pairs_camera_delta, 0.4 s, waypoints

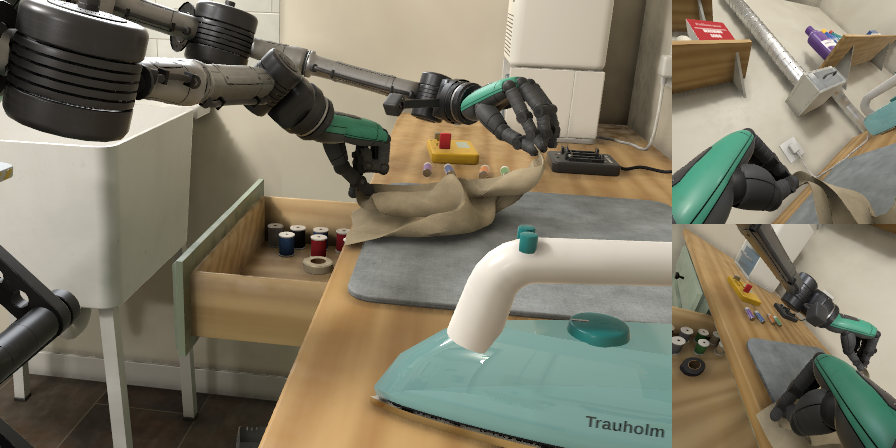R 38 -46 1017, 22 86 46, 81 -42 42, 0, tips 8 51 119, 20 33 118, 6 45 63, -10 43 56, -22 42 51. L 258 -103 958, 45 77 -45, -36 62 70, 0, tips 22 -44 124, 17 -52 126, 5 -43 122, -13 -47 121, -28 -49 109. Camera 471, 3 -95 -31

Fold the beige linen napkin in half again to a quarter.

R: position x=-1 y=+2 z=+1 thumb thumb_x=+8 thumb_y=+7 thumb_z=-2 index index_x=+1 index_y=-4 index_z=-2 middle middle_x=+0 middle_y=-1 middle_z=+0 ring ring_x=+0 ring_y=+0 ring_z=+0 little little_x=+1 little_y=-1 little_z=+1 | L: position x=+3 y=+0 z=+1 rotation rx=+0.5 ry=-0.9 rz=-0.4 thumb thumb_x=-4 thumb_y=-19 thumb_z=-9 index index_x=+3 index_y=+16 index_z=-6 middle middle_x=+0 middle_y=+0 middle_z=+0 ring ring_x=+0 ring_y=+0 ring_z=+0 little little_x=+0 little_y=-1 little_z=+0
